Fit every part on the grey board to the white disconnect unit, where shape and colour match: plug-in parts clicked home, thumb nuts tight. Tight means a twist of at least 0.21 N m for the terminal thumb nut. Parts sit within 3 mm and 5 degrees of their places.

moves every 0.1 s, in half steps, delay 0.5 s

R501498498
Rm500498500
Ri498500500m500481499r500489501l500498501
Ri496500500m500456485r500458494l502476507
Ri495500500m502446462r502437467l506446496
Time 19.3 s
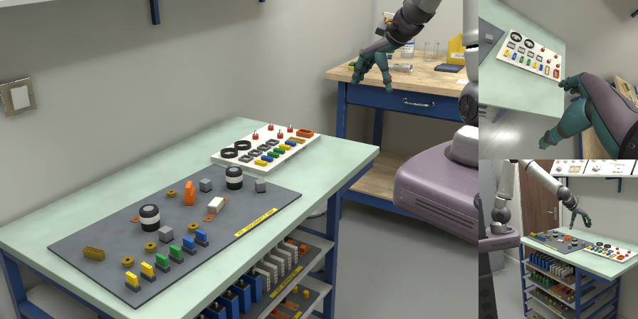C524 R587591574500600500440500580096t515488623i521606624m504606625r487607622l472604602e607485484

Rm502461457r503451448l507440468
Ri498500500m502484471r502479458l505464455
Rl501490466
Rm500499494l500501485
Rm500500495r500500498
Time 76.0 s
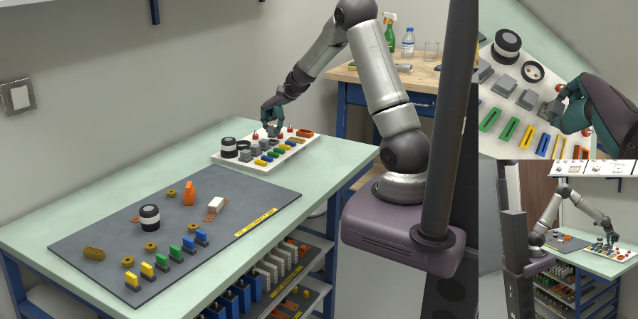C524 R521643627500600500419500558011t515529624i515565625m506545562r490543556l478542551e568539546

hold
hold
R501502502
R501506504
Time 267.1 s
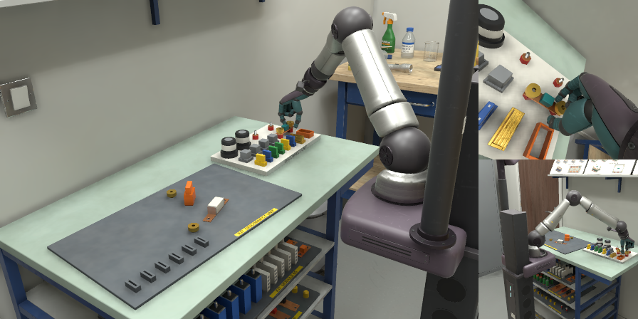C524 R539647652500600500418500558017t516525625i516571626m506543574r490540566l478540559e570550563

R474498467t506504500
Rt505507499
hold
hold
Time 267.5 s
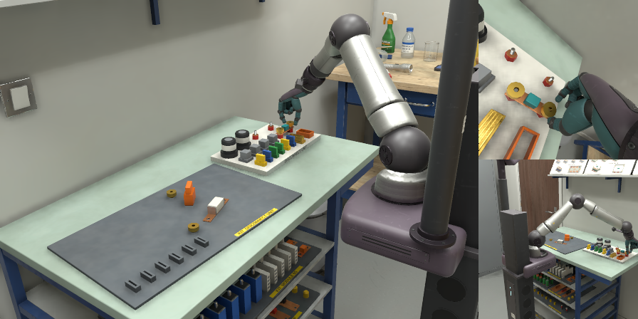C524 R537647658501600500418500558019t512522625i515569625m506543574r490540566l478540559e569555568

R518498484t502503500
R537498476e513484487
R555498503
R554498541t499500500
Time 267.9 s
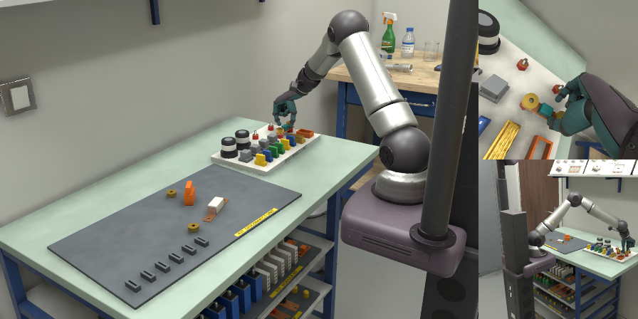C524 R533647653500600500418500558018t514523624i515569625m506543574r490540566l478540559e568552564

R522498559t499499500
R491500547
R456498498
R449498456
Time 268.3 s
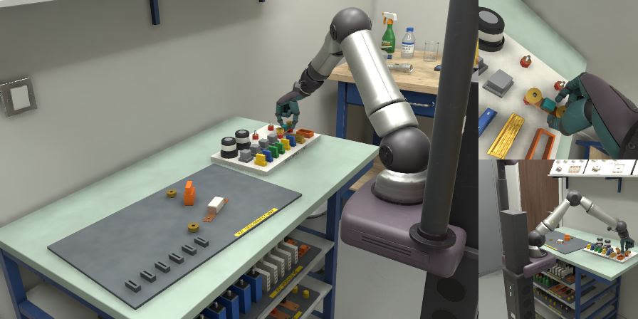C524 R537647651500600500418500558016t516526624i515569625m506543574r490540566l478540559e569550563

R478496439
R510498447
R545498496t504504500
R555500539t501501500
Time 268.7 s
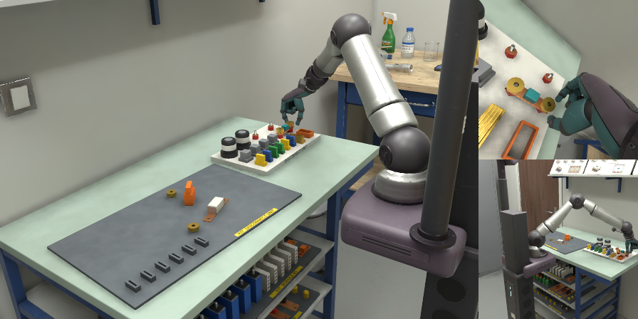C524 R539647659500600500418500558017t515525624i515570625m506543574r490540566l478540559e570555568

R524500557e498538537
R491500547t499500500
R454500500
R449498456
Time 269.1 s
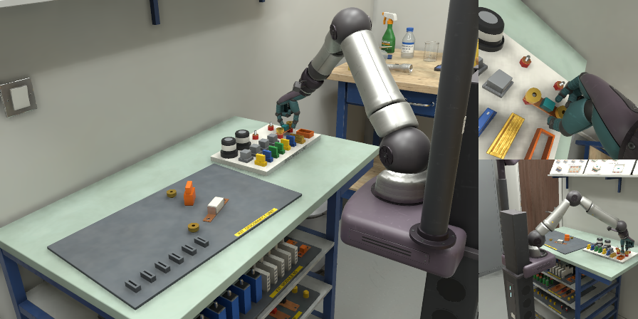C524 R537647651500600500418500558017t515524624i515569625m506543574r490540566l478540559e569551563

R480498437
R513498447t506504500
R544498494
R553498540
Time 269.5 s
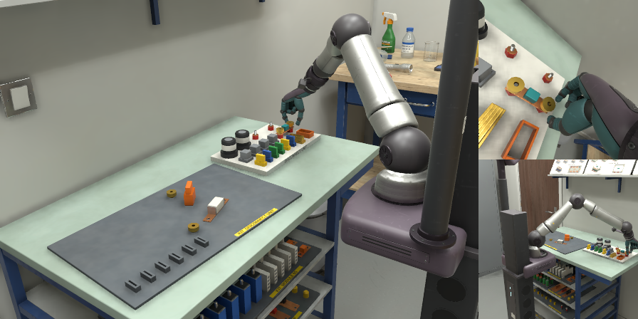C524 R539647659500600500418500558017t515524625i515570625m506543574r490540566l478540559e570555568

R522500559
R492500549
R456500498
R449498456e472480471
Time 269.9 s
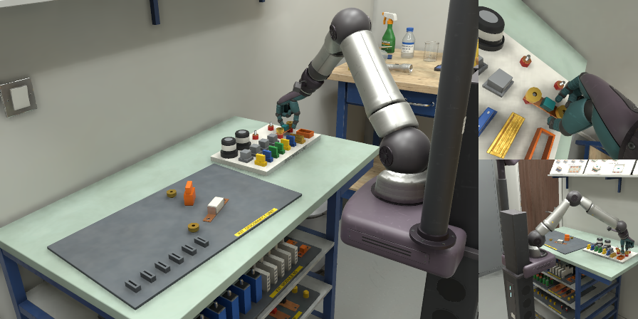C524 R537647651500600500418500558018t515524625i515569625m506543574r490540566l478540559e569551563

R478496439
R511496449
R545498496
R552500538
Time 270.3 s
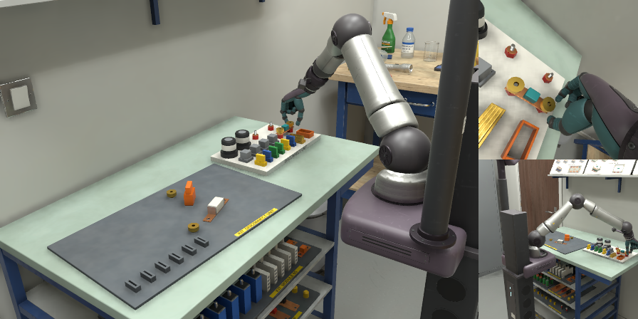C524 R539647659500600500418500558017t515524625i515570625m506543574r490540566l478540559e570555568

R523500556
R491500547
R457498500
R449498456
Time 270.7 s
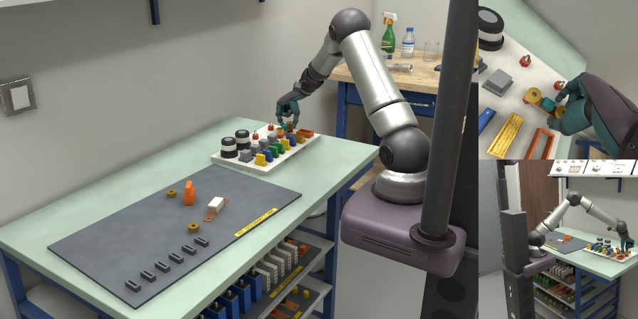C524 R537647651500600500418500558018t515524625i515569625m506543574r490540566l478540559e568551563

R480498437
R511498446
R545498496
R553498540e513522527
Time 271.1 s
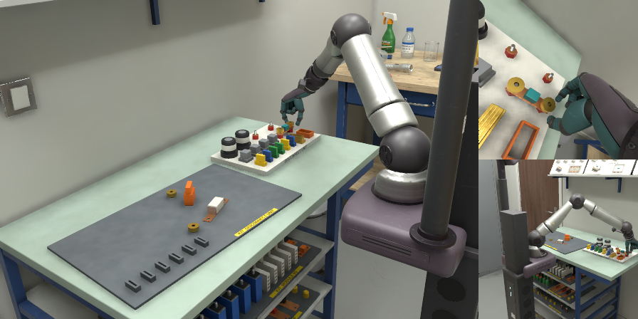C524 R539647659500600500418500558017t515524625i515570625m506543574r490540566l478540559e570555568

R521500557
R491500547
R456500498
R449498456
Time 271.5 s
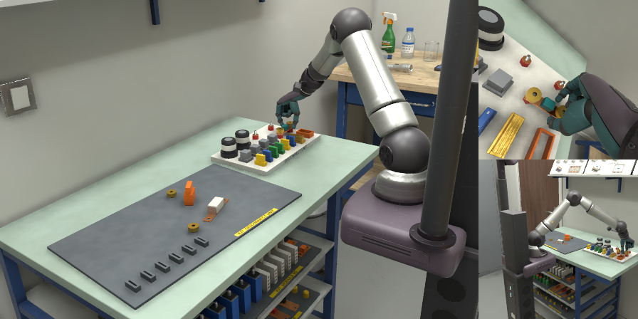C524 R537647651500600500418500558018t515524625i515569625m506543574r490540566l478540559e569550563

R480498437
R511498449
R545498496t503504499
R553498540t500501500
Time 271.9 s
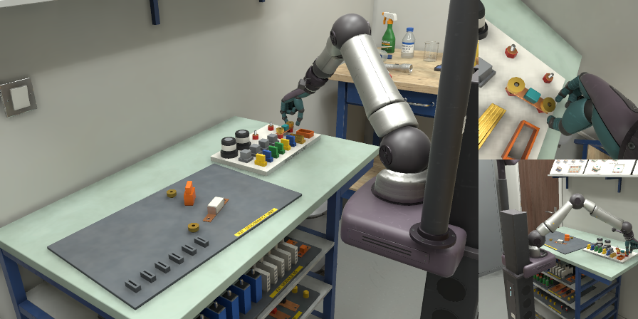C524 R539647659500600500418500558017t515524625i515570625m506543574r490540566l478540559e570555568

R523500556
R491500547
R457498500e472510499
R449498456
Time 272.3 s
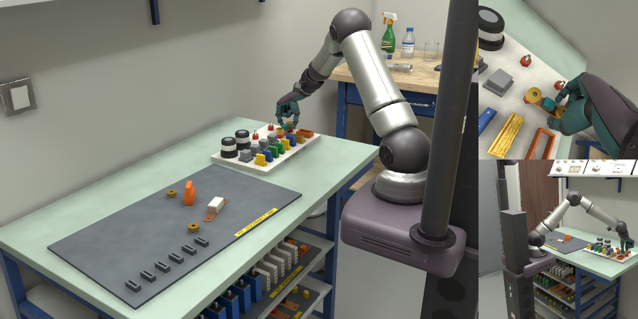C524 R537647651500600500418500558017t515524625i515569625m506543574r490540566l478540559e569551563

R478498439
R513498447t506504499
R545498496
R553498540t501501500
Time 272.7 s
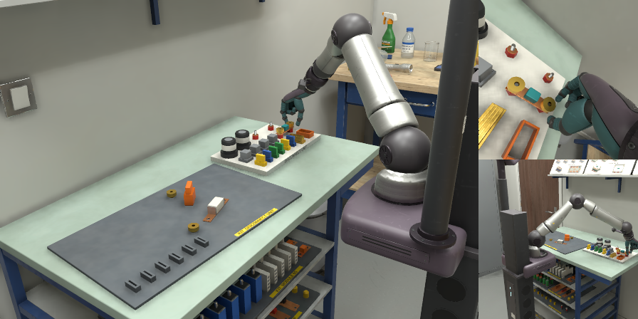C524 R539648659500600500418500558017t515524625i515570625m506543574r490540566l478540559e570555568

R521500557
R491500547t499500500
R456498498
R446498459
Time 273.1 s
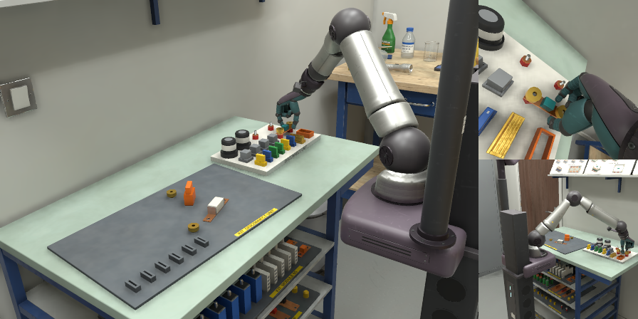C524 R537648651500600500418500558017t515524624i515569625m506543574r490540566l478540559e568551563

R461498452
R474498467t506504500
Rt506507500
Rt502503500
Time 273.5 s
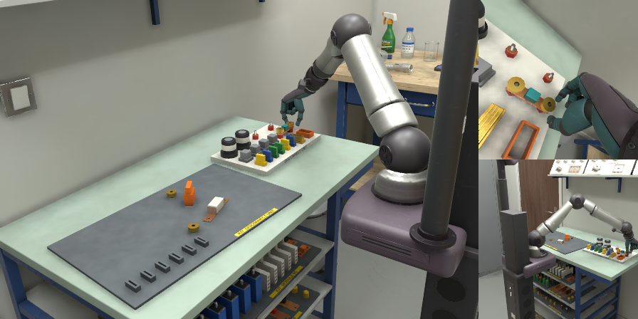C524 R539648659500600500418500558017t515525624i515570625m506543574r490540566l478540559e570555568

Rt502503500
R502498496
R518498484t502503500
R536498478e513484487
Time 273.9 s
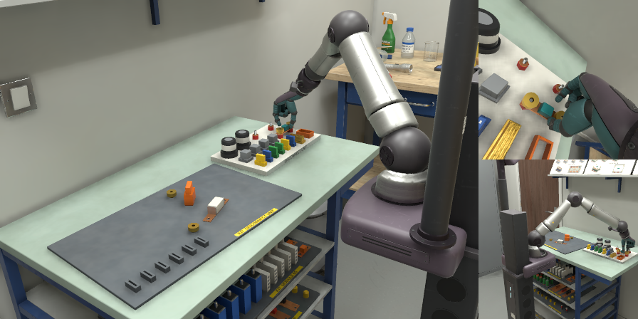C524 R533648653500600500418500558019t514523624i515569625m506543574r490540566l478540559e568552564

R554498504e516498505
R554498541t499500500
R522500559t499499500
R491500547
